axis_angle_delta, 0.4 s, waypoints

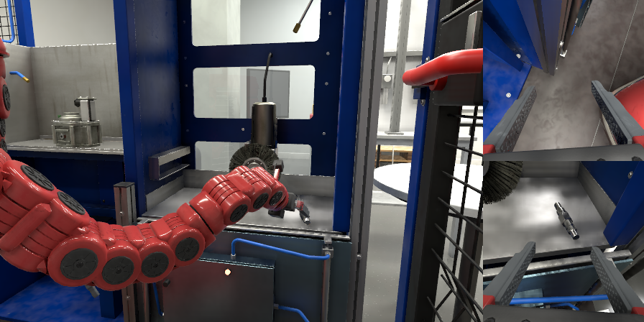R 808 -60 629, 74 45 -50, 52 -86 0, 80. L 341 346 329, 40 -27 -88, -33 -93 14, 80. Camera 242 -698 929, 52 83 -18, 85 -53 0

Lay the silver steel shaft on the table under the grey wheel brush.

right position: 0.1 0.1 0.0; rotation: 0.61 0.00 0.80 0.1
left position: 0.0 0.0 -3.9; rotation: 0.59 0.56 0.58 0.7
